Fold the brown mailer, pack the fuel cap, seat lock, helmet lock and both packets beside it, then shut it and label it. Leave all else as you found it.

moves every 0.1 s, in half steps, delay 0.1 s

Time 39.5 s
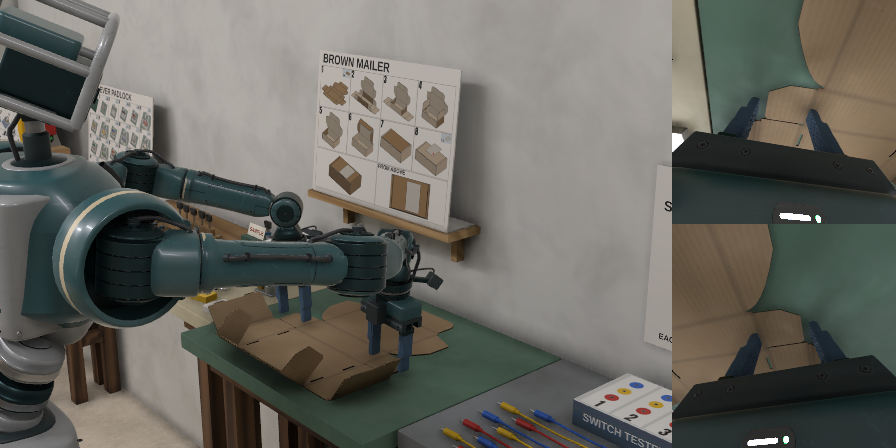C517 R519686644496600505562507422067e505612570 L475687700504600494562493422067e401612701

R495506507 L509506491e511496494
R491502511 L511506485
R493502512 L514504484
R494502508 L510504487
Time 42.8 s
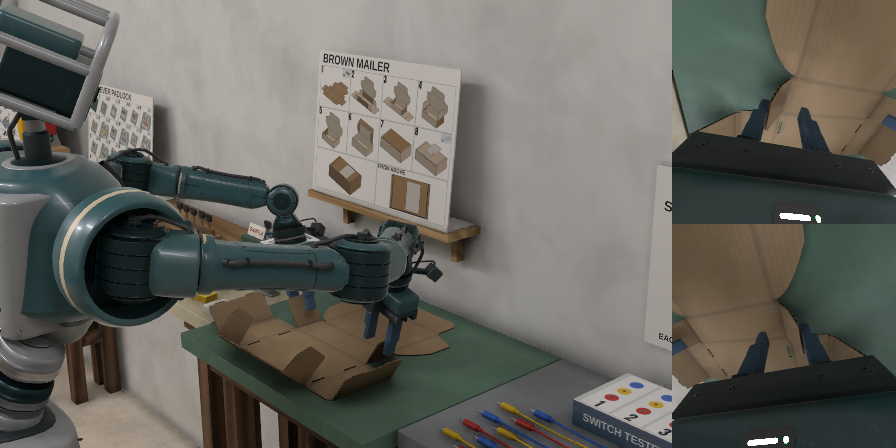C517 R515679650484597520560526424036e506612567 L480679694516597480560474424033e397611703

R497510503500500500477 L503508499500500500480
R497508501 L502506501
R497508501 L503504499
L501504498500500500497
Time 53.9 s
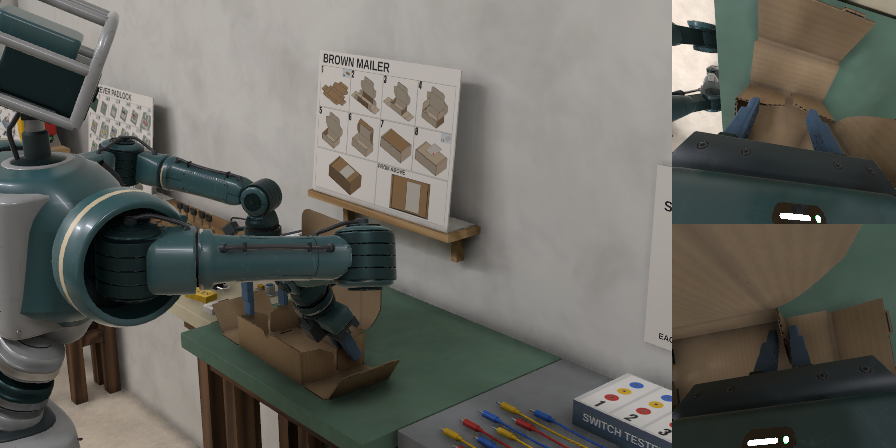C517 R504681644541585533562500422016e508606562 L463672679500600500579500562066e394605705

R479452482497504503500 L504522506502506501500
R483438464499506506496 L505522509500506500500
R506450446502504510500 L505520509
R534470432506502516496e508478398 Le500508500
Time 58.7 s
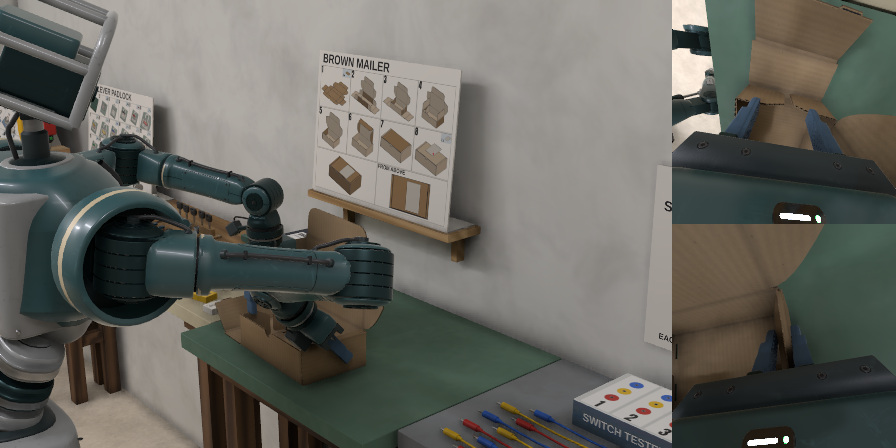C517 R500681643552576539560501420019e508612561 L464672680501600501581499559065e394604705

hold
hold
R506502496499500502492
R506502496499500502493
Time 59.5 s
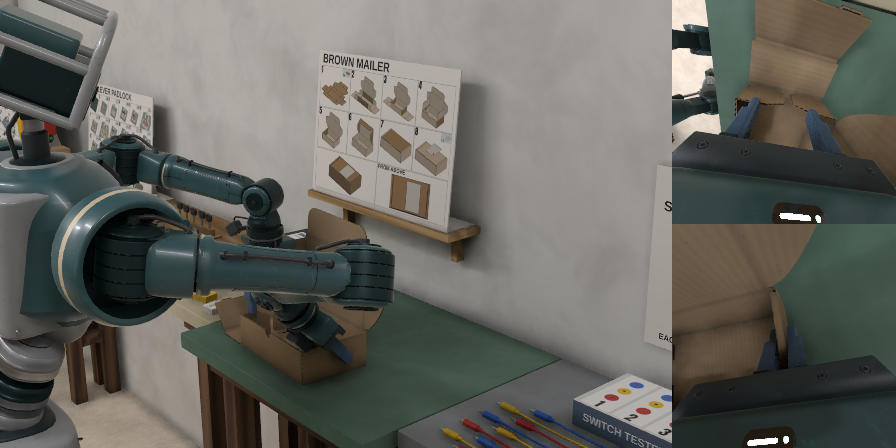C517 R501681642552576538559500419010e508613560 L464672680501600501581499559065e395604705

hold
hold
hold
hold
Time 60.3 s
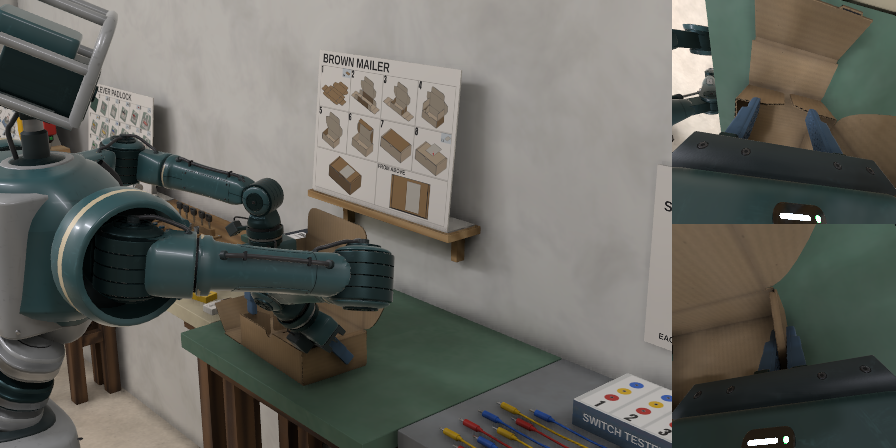C517 R501681642553576538559500419009e508613561 L464672680501600501581499559065e395605705

R503528499
R503534499499498502505
R503538499
R503538497498498504507
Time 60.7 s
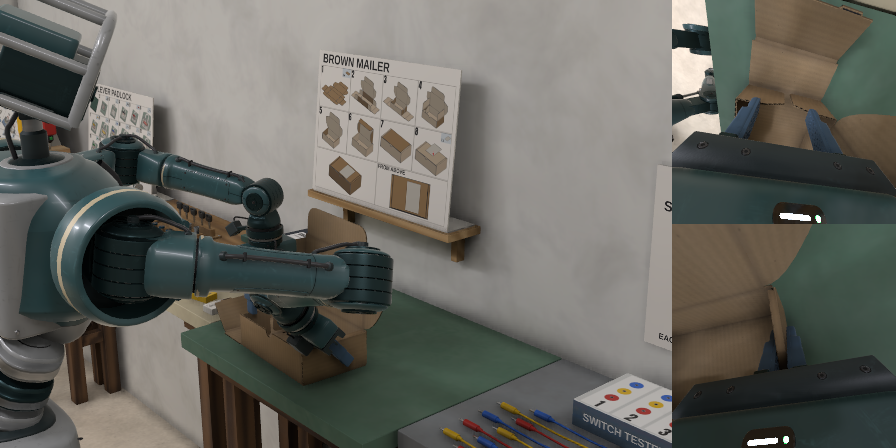C517 R501682642554575538558499419009e508614561 L464672680501600501581499559065e395605705

R503540497
R503538499e497514501
Re498508504
R504534500
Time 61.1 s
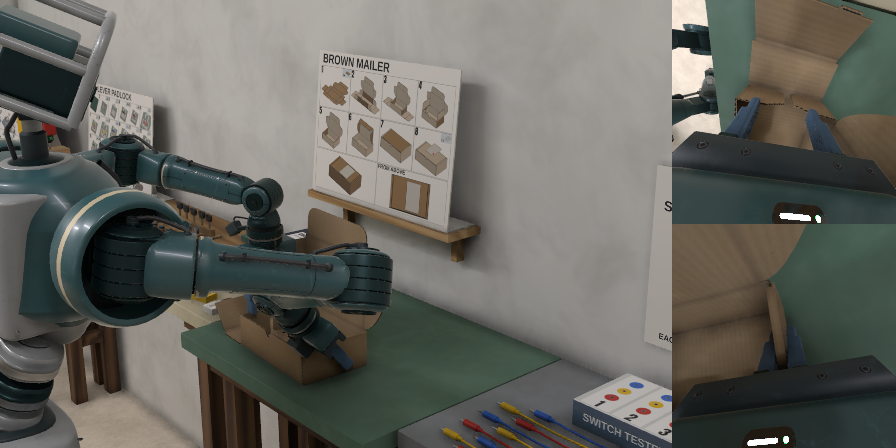C517 R501684642551577537559500419010e508614561 L464672680501600501581499559065e395605705

hold
hold
R504528500501498498515
R502524501 L495516502499502502490
L483492499504512495500
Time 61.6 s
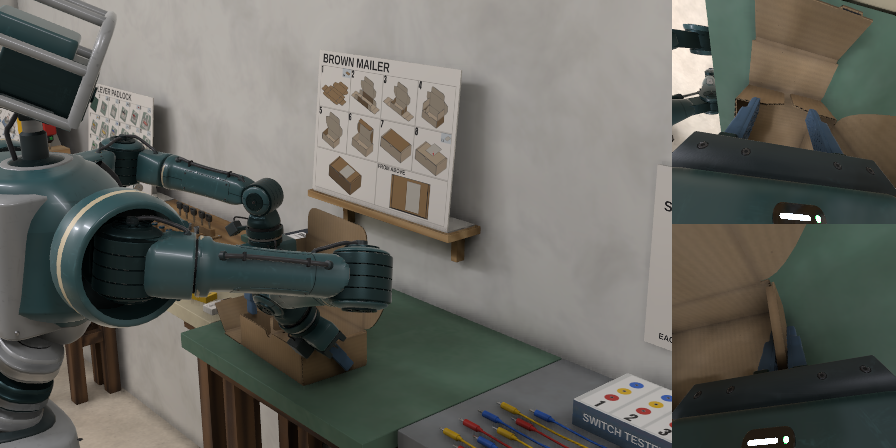C517 R501684642550578537559500419014e508613561 L464672680501600501581499559065e394605705

R504520502502498495493 L470466498509526491484
L469458510515538487500
L474472528516548488489
L480490541518556488500
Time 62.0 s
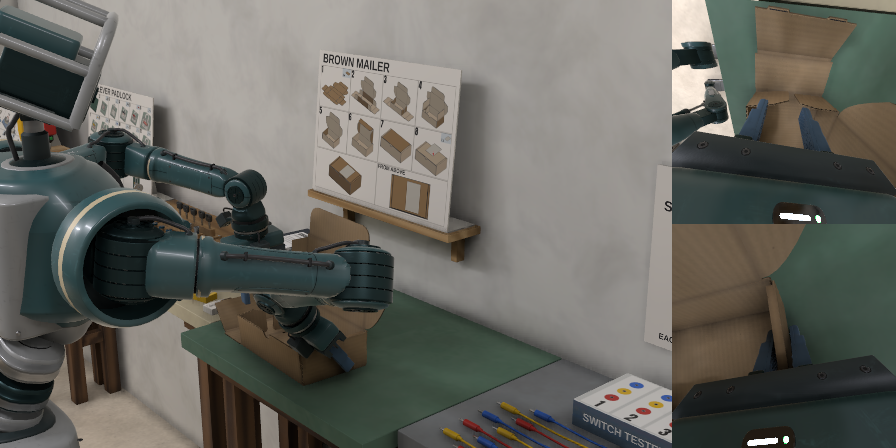C517 R500684642550578537559500419012e508613561 L458666681510599508591488539040e384601709

L484502552518560488491e443492514
L487508555519560491500e442494514
L486512557519562491491e438500512
L487510555520562489500e435502508
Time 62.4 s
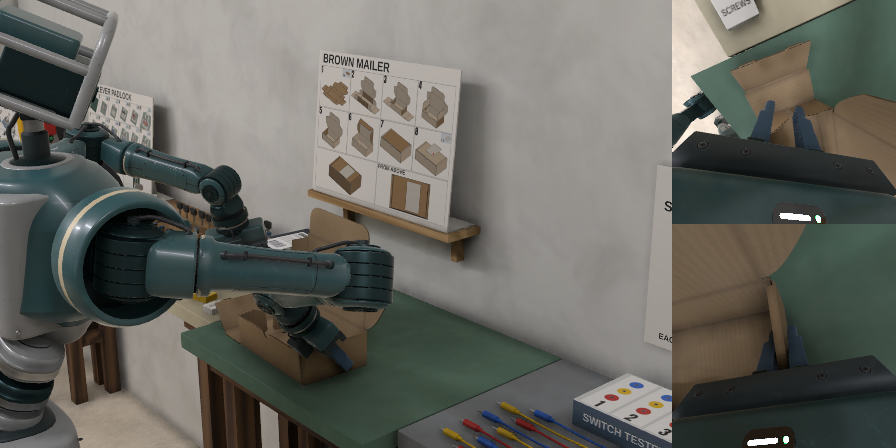C517 R500684642550578537559500419012e508613561 L455666692523596514597477493023e371600712

L487508555520562489491e434502506
L487508553520562489500e436502502
L486510551520562489491
L487518549517558490500
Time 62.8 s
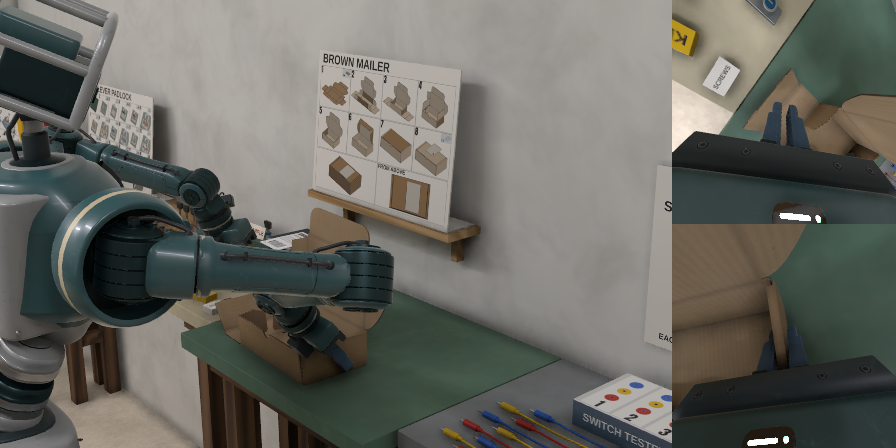C517 R500684642550578537559500420012e508613561 L451667704539591514580474446005e357600713

L491530546515550491500
L498548534508534492500
L506562520501518494500
L516562503498508495500
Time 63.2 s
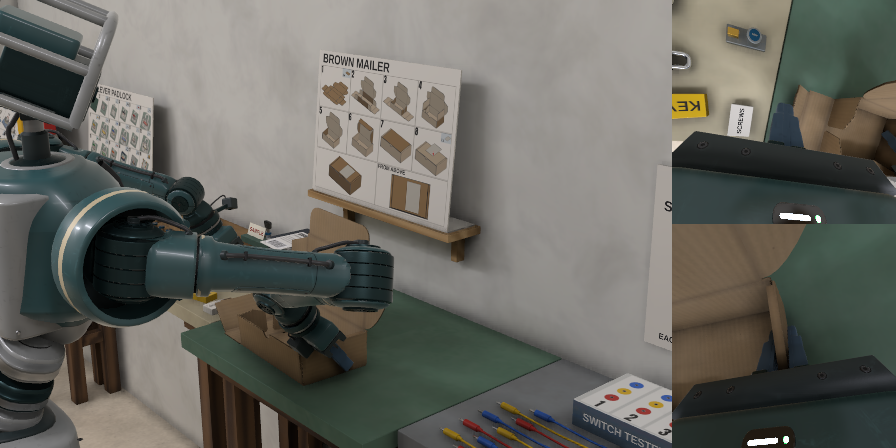C517 R500684642550578537559500420012e508613561 L450675712548587508557475422000e352605712

L523552488497502497500
L524532476
L525516469e532504501
L526506466502500501500
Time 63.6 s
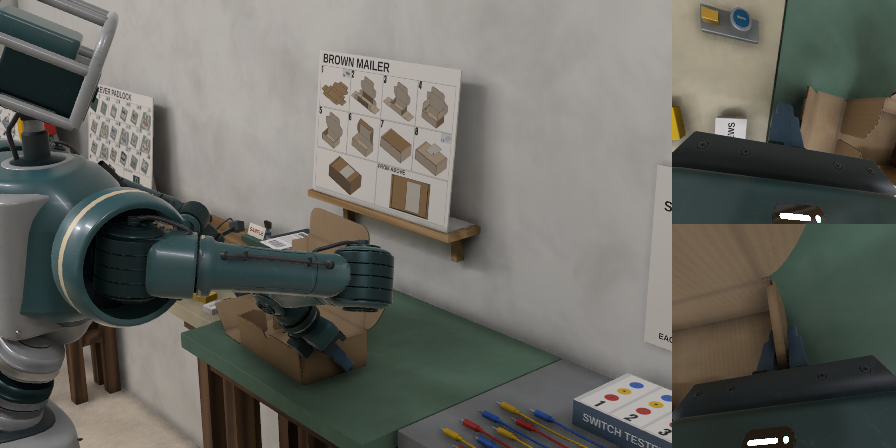C517 R500684642550578537559500420012e508613561 L454684709550586505555473421000e358608712

L525504467
L520502474501500503500
L514500482
L509492491
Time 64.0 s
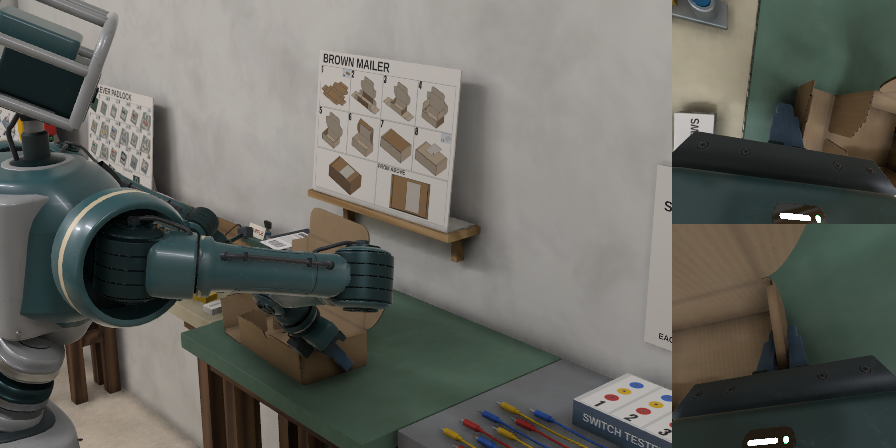C517 R500684642550578537559500420012e508613561 L458684702549587506556474421000e363609712

L505484493
L506476492
L509472491498500499514
L510470487500500500508
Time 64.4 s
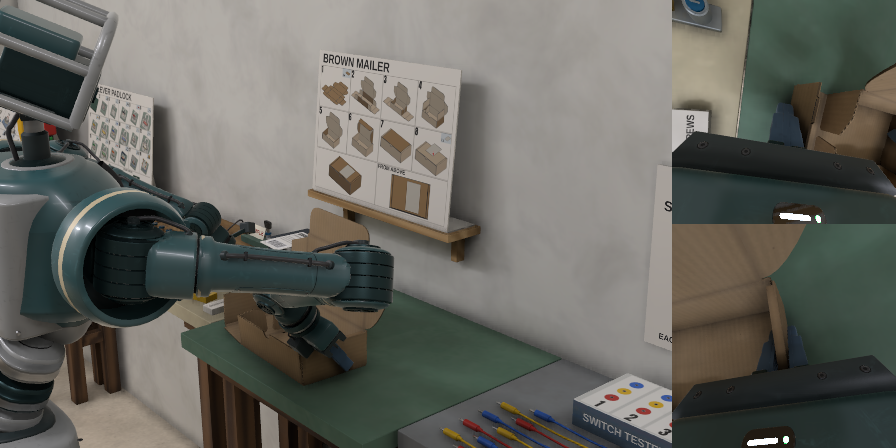C517 R500684642550578537559500420012e508613561 L459680701549587507556475421000e363607712

L513468486501500498522
L514470482501500494500
L515476480503498488525
L518482475504494480500
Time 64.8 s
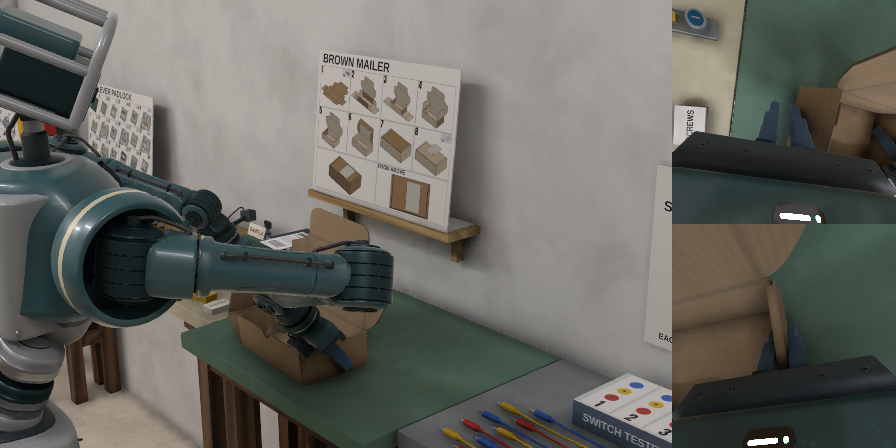C517 R500684642550578537559500419012e508613561 L461673699552585509556474421025e363605712

L521484468503492473510
L525488463500494471500e496518498
L529490458496494474497
L529496458494496484500
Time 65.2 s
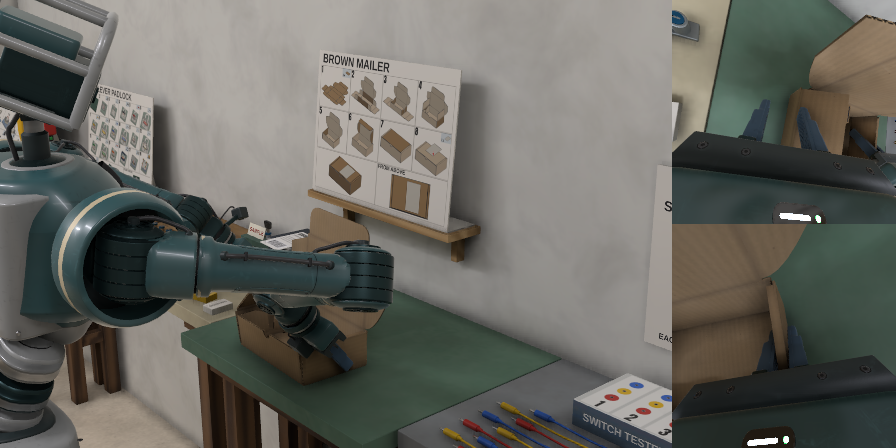C517 R500684642550578537559500420012e508613561 L466669692567573513554465424039e363610712

L527502464496500494506
L526508470508502506500
L524514471520502515500
L518524479526500520500
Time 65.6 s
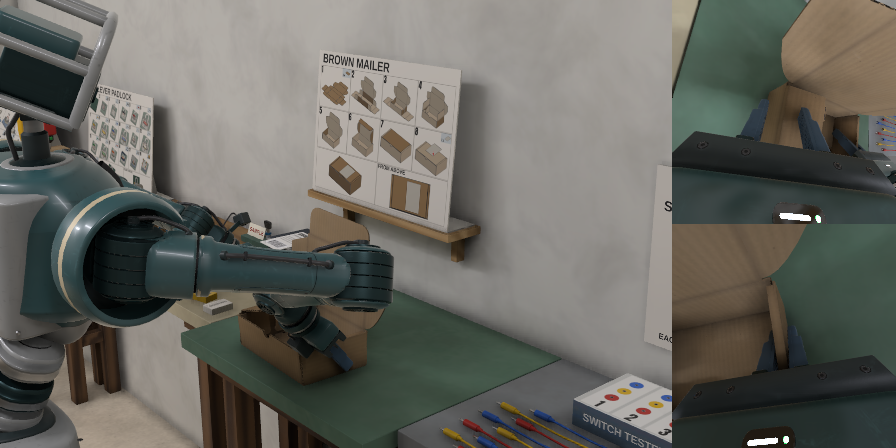C517 R500684642550578537559500420012e508613561 L471669684568572516554466423043e372612711

L510530491526500520489
L504534502524500519500
L499540508523500517487e542500488
L499546502518500514500
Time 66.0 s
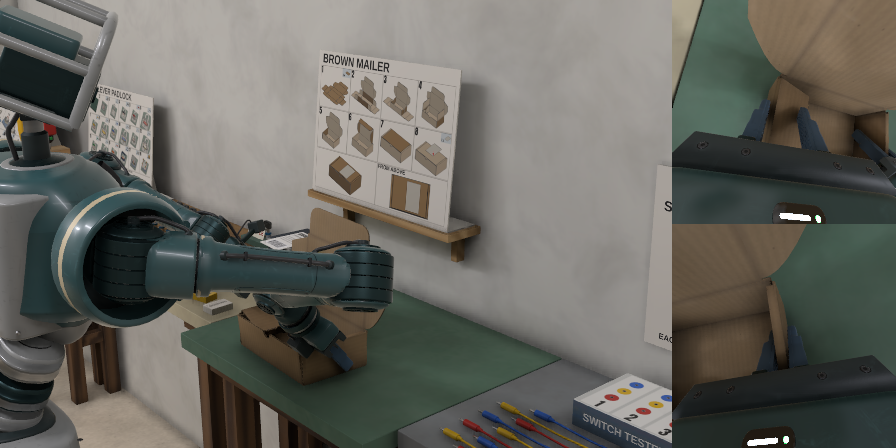C517 R500684642550578537559500419012e508613561 L472674683558575531558489419032e383613708

L501544503514500513500
L499528502508500508500
L499514502503500503490
L498506505
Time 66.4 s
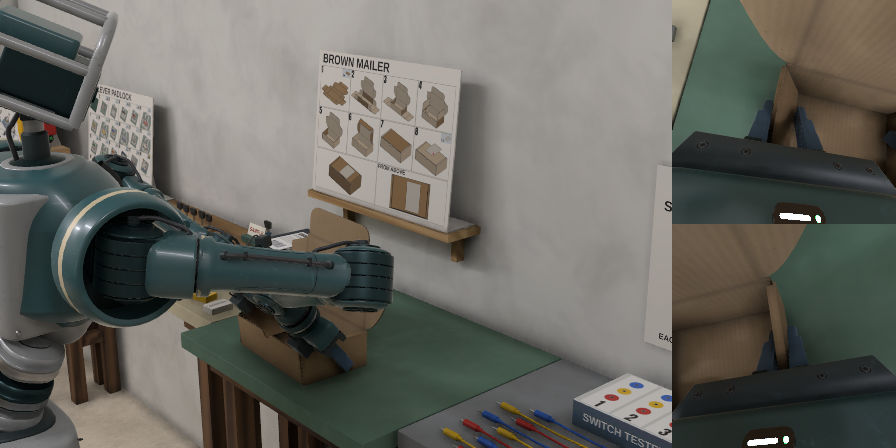C517 R500684642550578537559500419012e508613561 L472680683553576538558500419028e387615707

L498506505499500502490
L496506509499500502490
L496506509499500502490
L496506509499500502490
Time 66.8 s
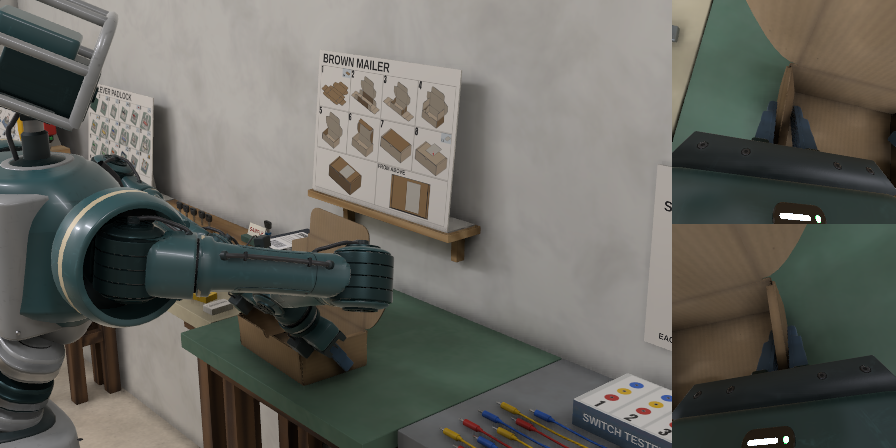C517 R500684642550578537559500419012e508613561 L471680684553576537557500418019e386614707

L497506507499500502491
L498506505499498502492
L498506504501498503492
L498506504501500503493
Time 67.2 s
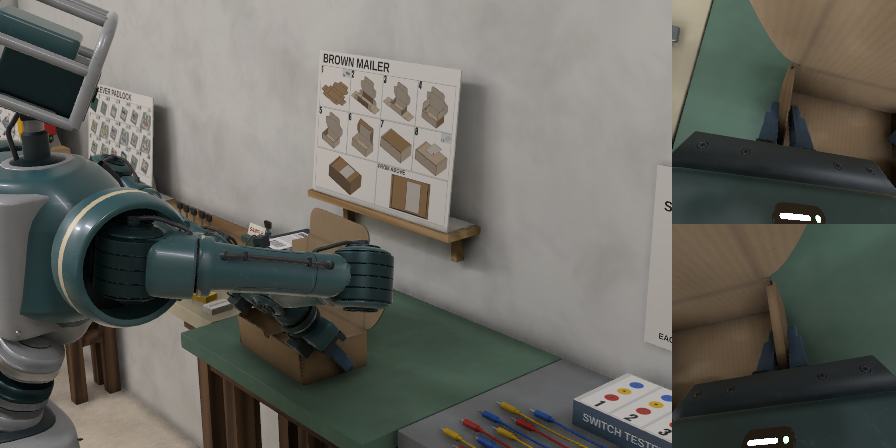C517 R500684642550578537559500419012e508613561 L471680684553576537557499418014e385614707

L498506504499500502494
L499506502499498502494
L499504502499498502494
hold
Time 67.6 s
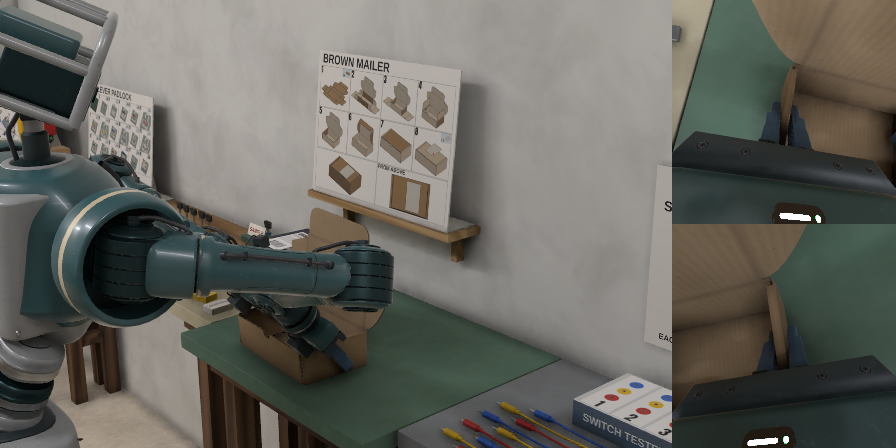C517 R500684642550578537559500420012e508613561 L471680685553576537558500418011e385614707

hold
L502504501
L502508501
L502514501
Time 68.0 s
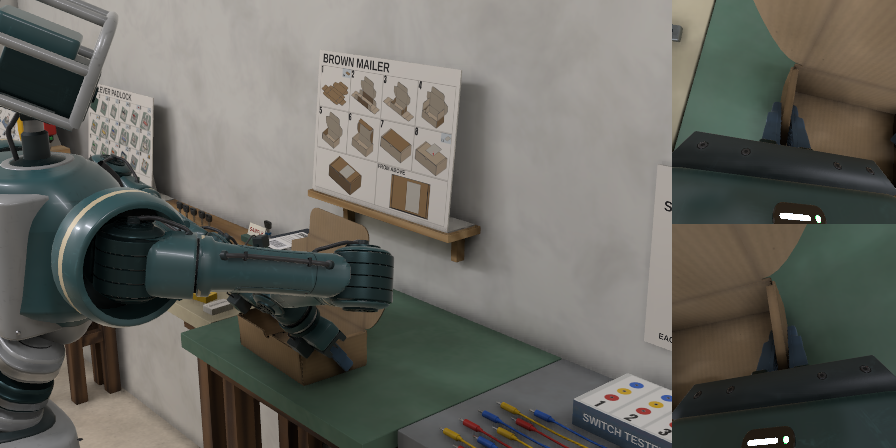C517 R500684642550578537559500420012e508613561 L471680685553576537558500418009e385614707

L500520500
L499524502
L499530502499500502504
L499536502
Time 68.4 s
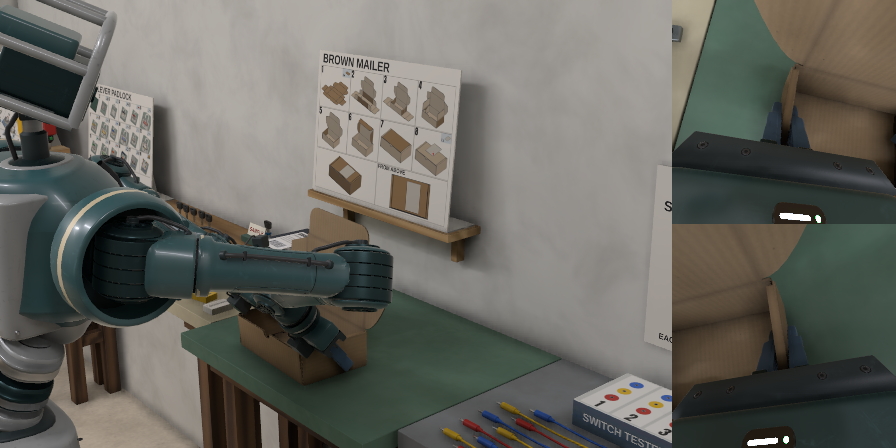C517 R500684642550578537559500420012e508613561 L471681685553576538558500418009e385615707

L499540502498500504504
R504522500 L499540502
L499540502497500503507
L497544503
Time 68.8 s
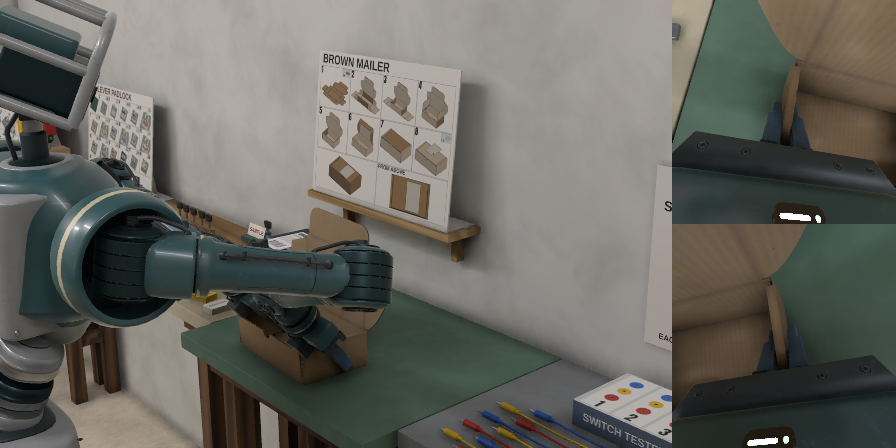C517 R500684642550578537559500419012e508613561 L471683685553576538558501418009e385616707

L498542504
hold
hold
R505506502502500495508 L500522504503500499514
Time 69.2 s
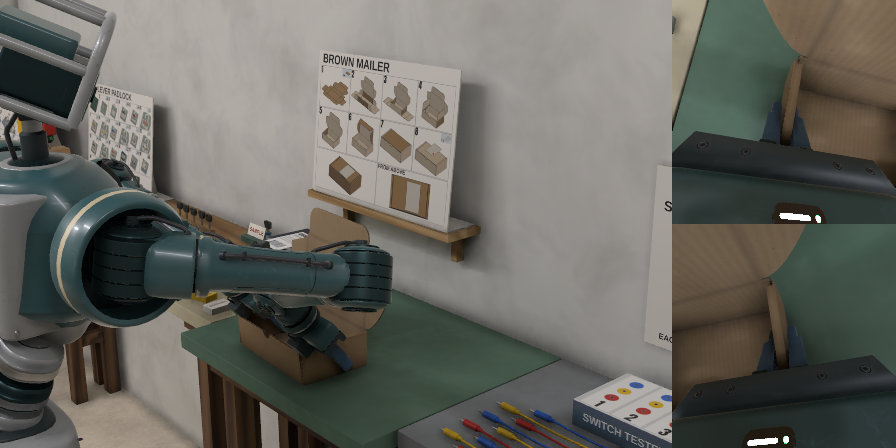C517 R500684642550578537559500419012e508613561 L471684685552577537558500418010e385616707

R507490503502502495514 L499510502503500499513e500500500
R507470505503502497500 L501494503e499494502
R502450505502502501503 L502480501502500495504e497490503
R493438497494500508500 L502462501501500498500e496482505
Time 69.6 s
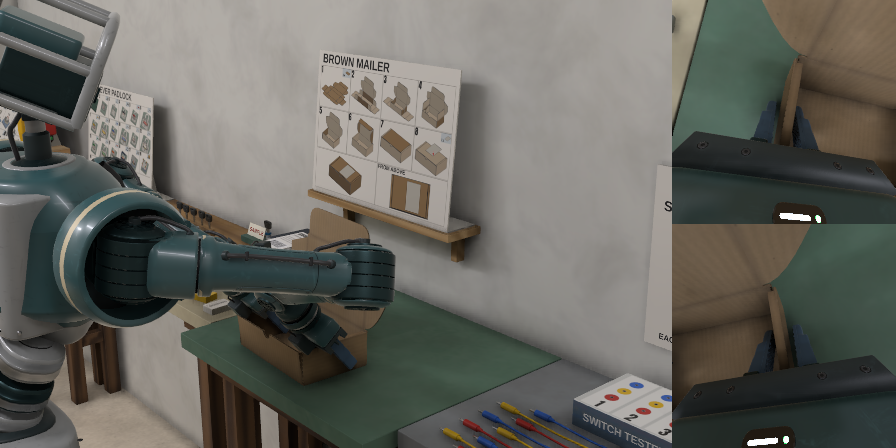C517 R501680642551578536558500419028e508610561 L470683685551578536558501418023e385615707

R485432489488500517500 L501448498498500504503e497468507
R477440477483500523500 L492444494493500512500e497460507
R473450462479500528503 L481442487486500518500e495454507
R491462437479500528500 L474450484484500521500
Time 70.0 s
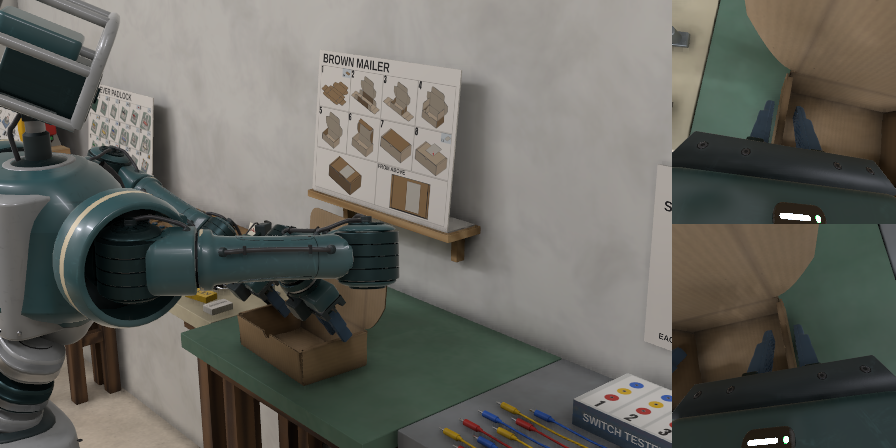C517 R497666639539588528558500419031e509601557 L469672684546582533558500418028e385606709

R510472413482500527503 L468462484482500525507
R525480399482500525500 L463474486482500527500
R528484397483500523503 L460482491482500525508
R530484397483500523500 L457490498482500525500
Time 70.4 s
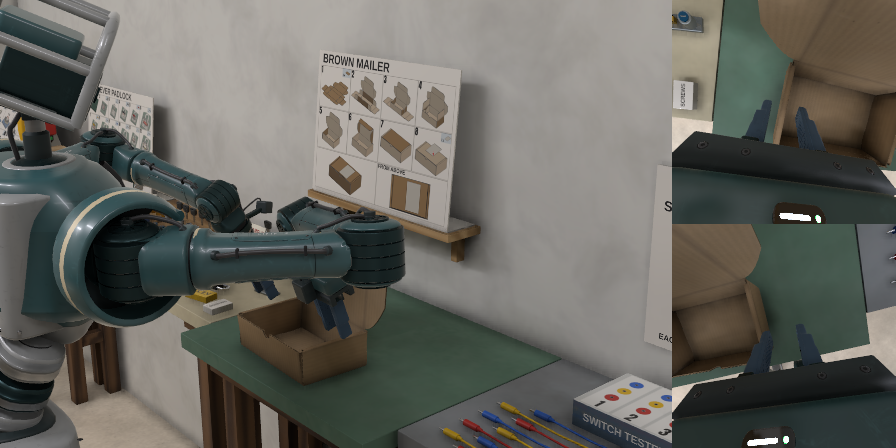C517 R500660620521597516558500419037e510598537 L462664680530593521557500418039e382601710

R530482397483500523503e482486413 L455492502482500527507
R530482397481500522500 L455492502482498527500
R527484405483500523500 L458492501482500525500
R518492440489500515500 L474494499489500515500e496488500
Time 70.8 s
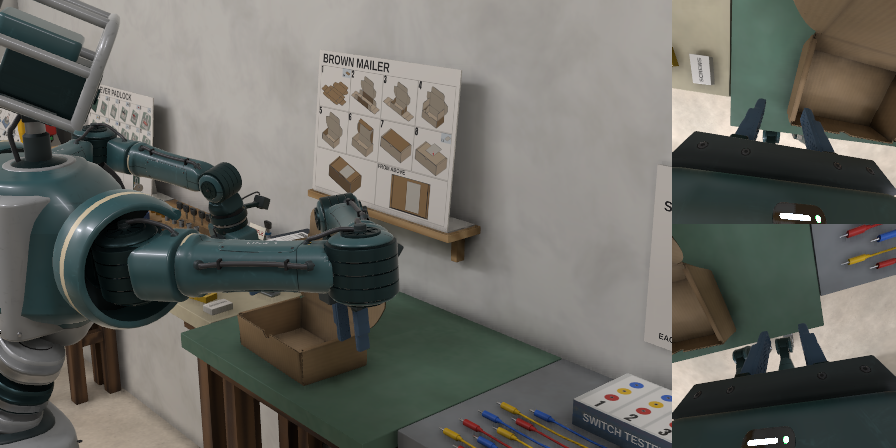C517 R506656598504600504559501419040e505596519 L452662680512599508558500418050e379600711

hold
R501502498
hold
hold
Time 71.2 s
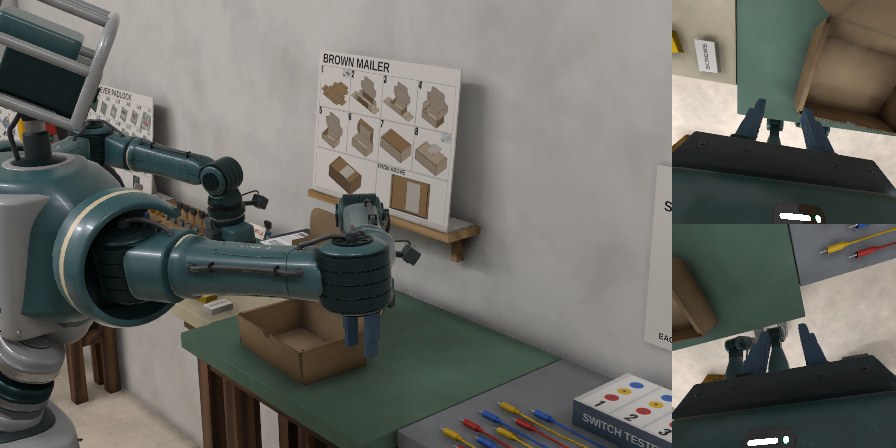C517 R507655593500600500559501419040e505596517 L450661680507600505558500418050e379598711

hold
L498502499
hold
hold
hold
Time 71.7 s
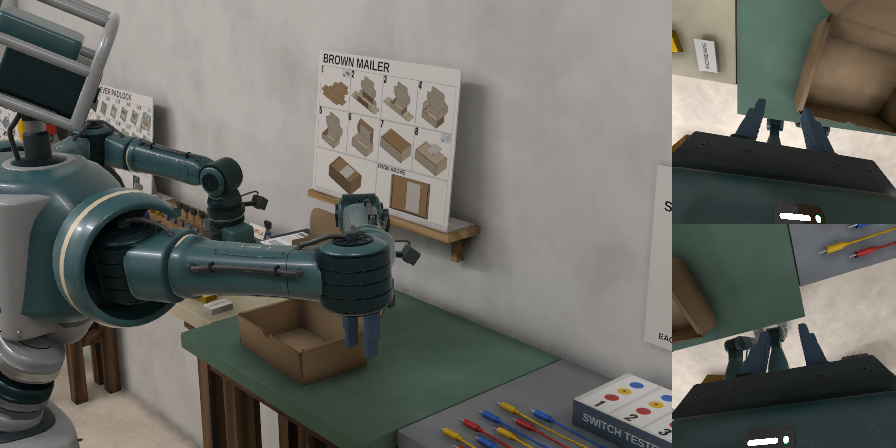C517 R507655593500600500559500419040e505596517 L450661680507600505558500418050e379598711

L507504543498500505500
L515506585494500508505
L513506604495500507500
L506502605498500504504
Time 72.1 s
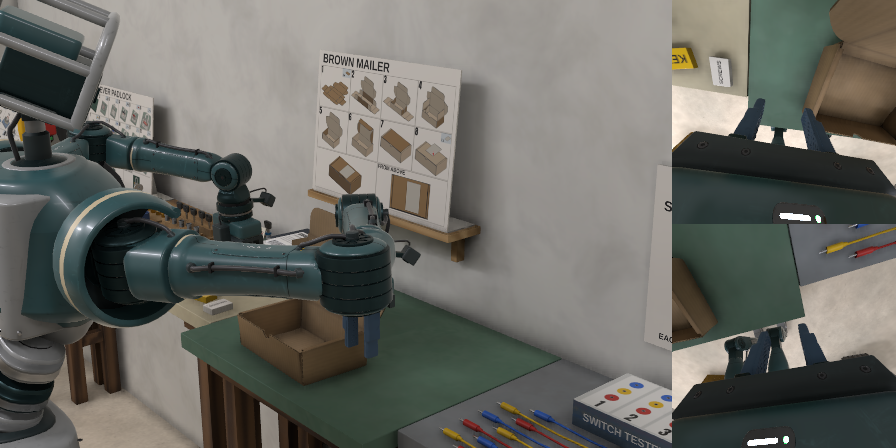C517 R507655593500600500559500419040e505596517 L452662695503600502558500418055e377599711

L497500606501500498500
L488502606504500495505
L481504603505500493500e468500508
L475504601506500492506e465498504
